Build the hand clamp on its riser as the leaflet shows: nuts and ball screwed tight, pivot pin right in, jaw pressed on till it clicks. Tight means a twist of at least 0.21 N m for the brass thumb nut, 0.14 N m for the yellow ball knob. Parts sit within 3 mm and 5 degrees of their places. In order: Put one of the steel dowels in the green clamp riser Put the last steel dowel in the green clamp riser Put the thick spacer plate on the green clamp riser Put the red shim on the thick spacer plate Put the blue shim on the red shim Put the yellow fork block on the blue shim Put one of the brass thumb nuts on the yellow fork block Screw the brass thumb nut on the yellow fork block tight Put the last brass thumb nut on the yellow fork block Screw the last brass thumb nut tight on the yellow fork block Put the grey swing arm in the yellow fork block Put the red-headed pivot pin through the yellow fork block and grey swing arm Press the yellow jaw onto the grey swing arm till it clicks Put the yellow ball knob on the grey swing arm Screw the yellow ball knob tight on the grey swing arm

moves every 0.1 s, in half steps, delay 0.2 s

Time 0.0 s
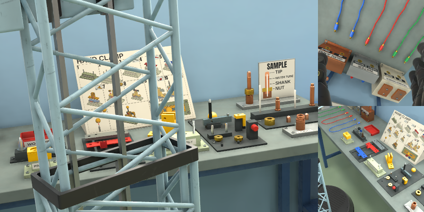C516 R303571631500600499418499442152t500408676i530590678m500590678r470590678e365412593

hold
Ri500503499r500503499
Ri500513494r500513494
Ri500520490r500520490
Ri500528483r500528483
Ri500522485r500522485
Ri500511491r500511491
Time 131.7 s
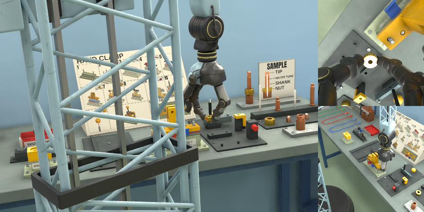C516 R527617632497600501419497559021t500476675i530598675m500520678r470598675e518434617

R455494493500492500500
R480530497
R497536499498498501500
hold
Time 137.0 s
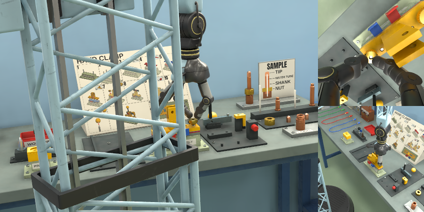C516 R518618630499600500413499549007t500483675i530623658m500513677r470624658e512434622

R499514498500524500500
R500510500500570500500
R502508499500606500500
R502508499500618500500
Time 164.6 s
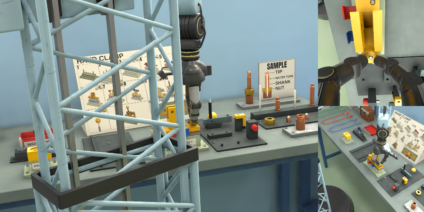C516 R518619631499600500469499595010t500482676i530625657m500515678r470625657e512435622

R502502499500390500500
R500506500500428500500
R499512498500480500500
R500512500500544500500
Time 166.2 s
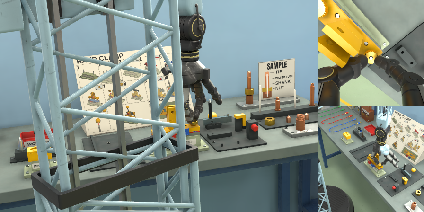C516 R518619631500600501548499588010t500482675i530625657m500516678r470625657e512435622

R500500500500382500500m500500499
R500500500500384500500
R499500498500384500500t500500501
R500500500500382500500
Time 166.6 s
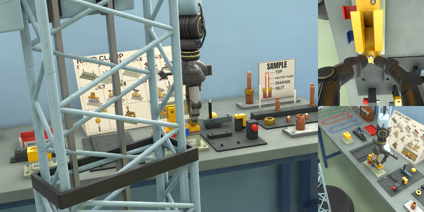C516 R518619631499600501469499595010t500482675i530625657m500515678r470625657e512435622

R500502500500390500500
R500508500500430500500
R499512498499480498500
R499512498499544498500
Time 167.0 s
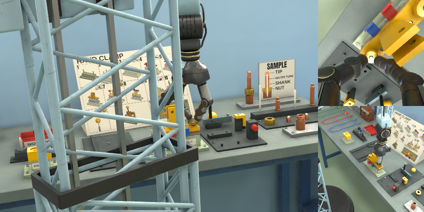C516 R518619630498600500414499551010t500482676i530625657m500515677r470625657e513436622

R499510498500592500500m500501502
R501510497500618500500
R503510496500622500500m500503503
R501510497498622501500t500500499m500503503
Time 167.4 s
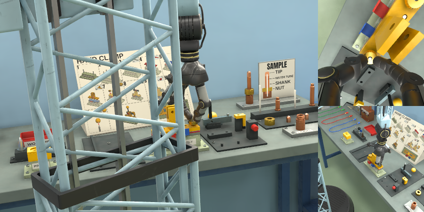C516 R518620631499600501447499585009t500482676i530625657m500514676r470625657e512436622

R501510497498622501500
R501510497498624501500m500504504
R500508496497616499500
R498502496497576499500m500505504
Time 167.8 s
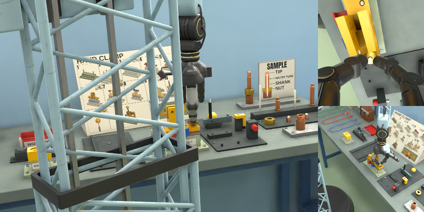C516 R518620631499600502528498596008t500482675i530625657m500514677r470625657e513436622

R499498498498526501500
R500498500500462500500m500505503
R500498500500414500500m500500499
R497498499500386500500m500498498
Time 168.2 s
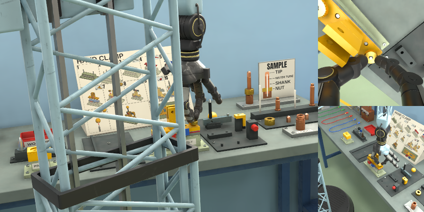C516 R518619631499600502548499588013t500482675i530625657m500518680r470625657e513435622

R500500500500382500500
R502500499499382498500m500499499
R502500499499384498500
R498500501500384500500
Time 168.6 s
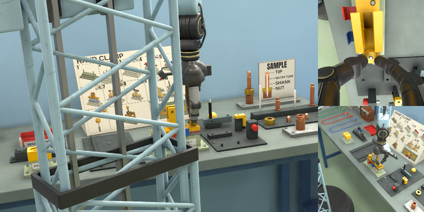C516 R518619630499600501469499595010t500482675i530625657m500516678r470625657e512435622

R500500500500390500500
R502500499500428500500
hold
hold
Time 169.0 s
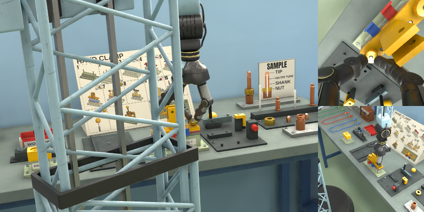C516 R518619630499600500414499551010t500482675i530625657m500516678r470625657e512435622

hold
hold
R499508498
R499514498500508500500
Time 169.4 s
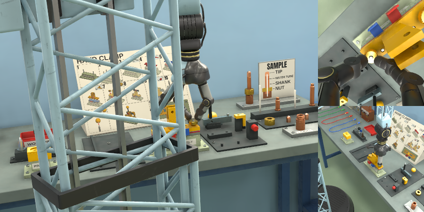C516 R518619630499600500413499550010t500482675i530625657m500516678r470625657e512435622

R499514498500546500500
R502508499500590500500
R502508499500614500500
R502508499498620501500t500500501
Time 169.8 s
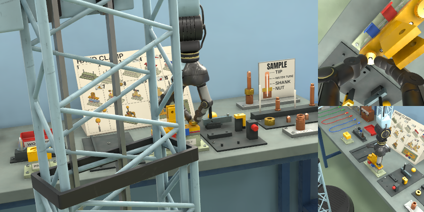C516 R518620631499600500432499573010t500482675i530625657m500515677r470625657e512436623

R502508499498620501500m500500502
R501508497499620498500
R501508497499620498500
R503506496500614500500
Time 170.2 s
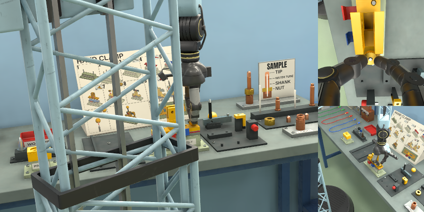C516 R517620631499600501518499598010t500482676i530625657m500516678r470625657e512436622

R504500495498576501500t500501500
R504494495498524501500t500499500m500502502
R500496500500460500500t500495500m500506501
R498496501500412500500t500491500m500510500
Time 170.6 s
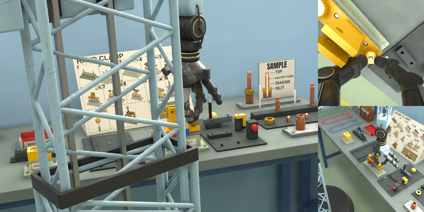C516 R518619630500600501554499584012t500482676i530625657m500517679r470625657e513436622

R498498501500386500500t500489500m500511499
R500500500500380500500t500489500m500510499
R500500500500382500500
R499500498499382498500
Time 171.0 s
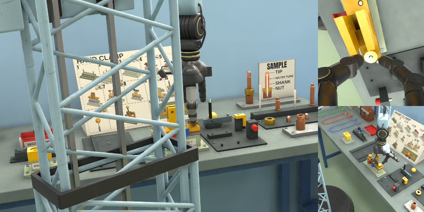C516 R518619631499600501489499599032t500472676i530625657m500527679r470625657e513435622

R500500500499382498500
R500500500500390500500
R500500500500430500500
hold
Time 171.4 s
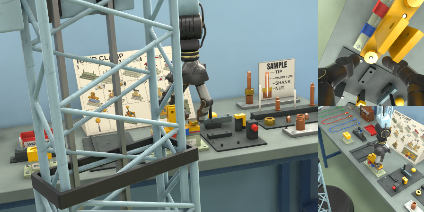C516 R518619631499600500420499560040t500467676i530625657m500531678r470625657e512435622

R498500501500498500500
hold
R502500499
R501504497500504500500
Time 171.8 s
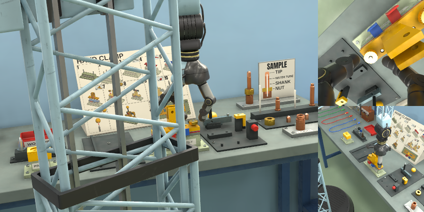C516 R518619631499600500413499549040t500467676i530625657m500531678r470625657e512435622

R499512498500510500500
R500518500500512500500
R500520500500510500500
R500516500
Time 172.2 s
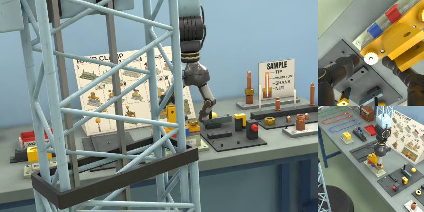C516 R518621630499600500416499554040t500467676i530625657m500531678r470625657e512437623

hold
hold
Rt500505500m500496500
Rt500506500m500495500
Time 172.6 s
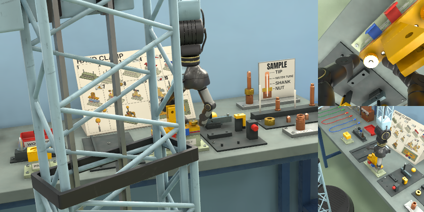C516 R518623630499600500417499556040t500467676i530625657m500531678r470625657e512439624

Rt500506500m500495500
Rt500506500m500495500
Rt500506500m500495500
Rt500506500m500495500
Rt500506500m500495500
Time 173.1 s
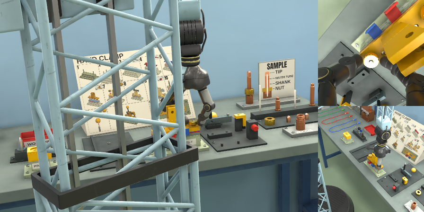C516 R518623630499600500417499556028t500474676i530625657m500526678r470625657e512439624

Rt500506497i500499501m500491497r500499501
Rt500516493i500495504m500476490r500494505
Rt500526488i500493506m500463481r500493506
Rt500528487i500493506m500461480r500492506
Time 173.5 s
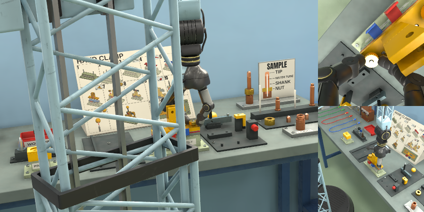C516 R518623630499600500417499556016t500480675i530622659m500519677r470622660e512439624

Ri500492506m500463481r500492506
R500500500500514500500t500525488i500492506r500492506
R500500500500540500500i500492506r500492505
R498500501500562500500i500492505r500492505
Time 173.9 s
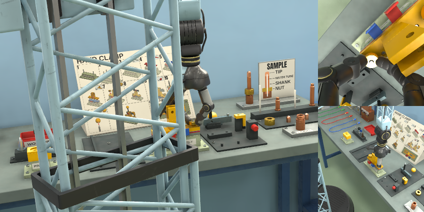C516 R518623630499600500421499561014t500481675i530613667m500518677r470612667e512439624

R498500501500572500500i500492505r500492505
R498500501500574500500i500494504r500492505
R498500501500576500500i500493504r500492505
R500500500500574500500i500496502r500493503
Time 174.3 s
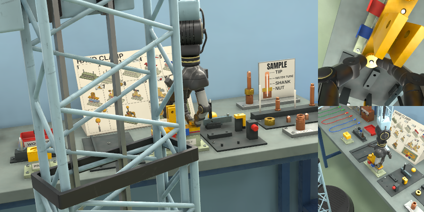C516 R518623630499600500453499588015t500481675i530605672m500519677r470604672e512439624

R500500500500572500500
R500500500500570500500i500498501m500462480r500497501
R498500501500566500500i500497501r500498501
R498500501500558500500
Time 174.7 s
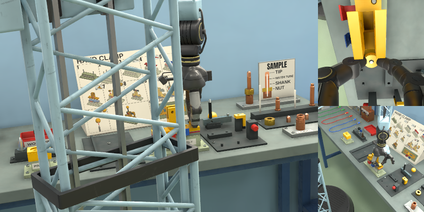C516 R518623630499600501501499600017t500480675i530601674m500520677r470596675e513439623

R500500500500550500500
R501500502500540500500i500497501
R506500499499530498500
R508500498499520498500
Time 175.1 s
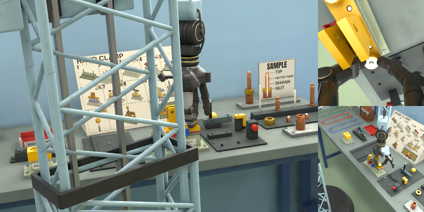C516 R517623631499600501535499594018t500479675i530597675m500520677r470595676e513439623

hold
R508500498500504500500
hold
hold
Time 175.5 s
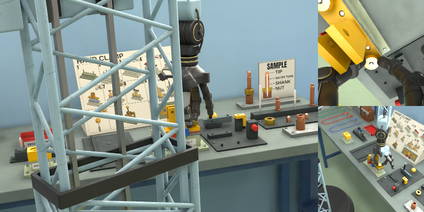C516 R517623631499600501542499591019t500478676i530595676m500521677r470595676e513439623

Rt500521491m500469486
Rt500507498m500489497
Rt500499500m500499500
Rm500501500
hold
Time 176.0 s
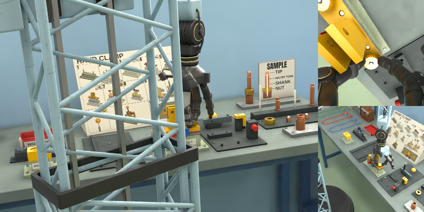C516 R517623631499600501543499590023t500477676i530595676m500522678r470595676e513439623

Rt500500499
Rt500497500i500502499m500503500r500502499
R500502500t500492500i500514493m500506500r500514492
Rt500491500i500520489m500507500r500520489
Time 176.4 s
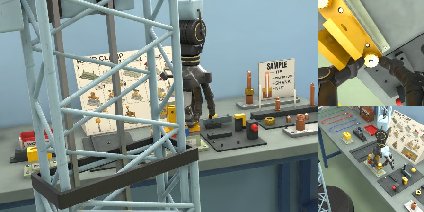C516 R518623630499600501543499590025t500475676i530595676m500524678r470595676e513439623

Rt500494500i500519488m500504500r500520488
Rt500498500i500514490r500516489
Ri500510492r500510492
Ri500507494r500506494
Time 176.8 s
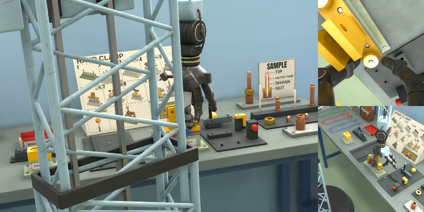C516 R518623631499600501543499590038t500468676i530619662m500529678r470620662e513439623

Ri500504496r500503497
Rr500502498
hold
Ri500501499r500501499
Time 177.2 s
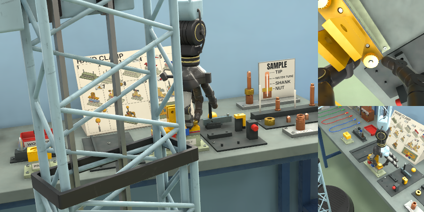C516 R518623631499600501543499590038t500468676i530624657m500529678r470624657e513439623

hold
R500482500t500497500m500504500
R500450500t500493500m500507500
R505436509500486500500t500490500m500510500
R512452523500460500500t500488500m500511500
R522482540498438501500t500488500m500511500
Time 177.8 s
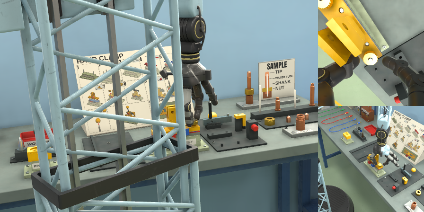C516 R518617631500600501543499590047t500464676i530624657m500534678r470624657e511432621

R528506551499428503500t500488500m500512500
R530516552499424503500t500488500m500512500
R530518552501424502500t500487500m500512500
R530516555501424502500t500487500m500512500
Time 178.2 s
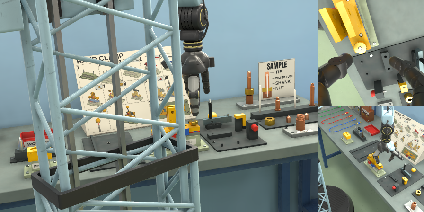C516 R523615640498600500494500600077t500449676i530624657m500550678r470625657e514433620

R528520555501424502500t500487500m500512500
R530518555503424501500t500488500m500511500
R529518550503426501500t500489500m500510500
R529516550504426503500
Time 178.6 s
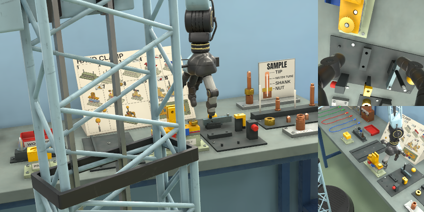C516 R528618650497600499449499586103t500437676i530624657m500562678r470625657e521440618

R529516550504426503500
R532516551504424503500
R528516551503424501500
R526516552503426501500
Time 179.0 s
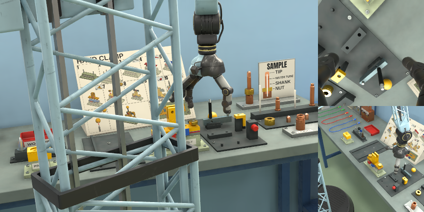C516 R534621660496600498412497548118t500429676i530624657m500570678r470625657e531449612

R527516554504426503500
R527520545504436503500
R522526531503452501500
R509524520503472501500
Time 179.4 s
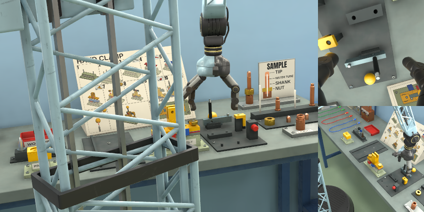C516 R541625672495600497401495491119t500428676i530624657m500570678r470625657e539461608

R500514509502488499500
hold
hold
hold
